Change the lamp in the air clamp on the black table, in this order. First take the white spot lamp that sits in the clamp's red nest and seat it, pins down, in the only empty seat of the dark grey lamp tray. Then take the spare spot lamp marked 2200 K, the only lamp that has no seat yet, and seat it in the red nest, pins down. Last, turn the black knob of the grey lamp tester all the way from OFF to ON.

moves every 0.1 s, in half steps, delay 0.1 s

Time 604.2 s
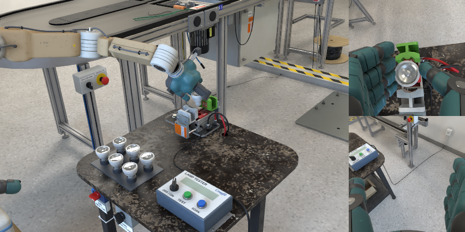C530 R409621369587550503499508400156t500404681i543593684m514593684r486593684l457593684e305650393 L514652564542573554567516428042t500536680i543468683m514468683r486468683l457468683e416601572

hold
hold
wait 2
L494494501
hold
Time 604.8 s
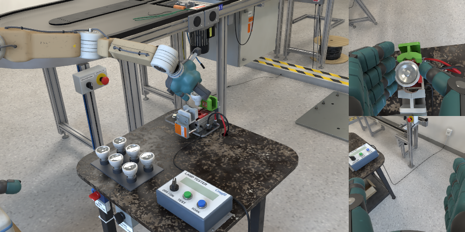C530 R409621369587550503498508400156t500404681i543593684m514593684r486593684l457593684e305650393 L514652564541572556568516428042t500536680i543468683m514468683r486468683l457468683e416602572

hold
hold
L498504502498498502500
L499516504499496506500
L498528502501496506500
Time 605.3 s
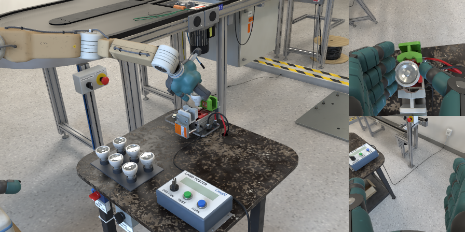C530 R409620369587550503498508400156t500404681i543593684m514593684r486593684l457593684e305650393 L514653564540573555568517429042t500536680i543468683m514468683r486468683l457468683e416602571

L498534500
L496530501
L494518501500500500500
L494506501
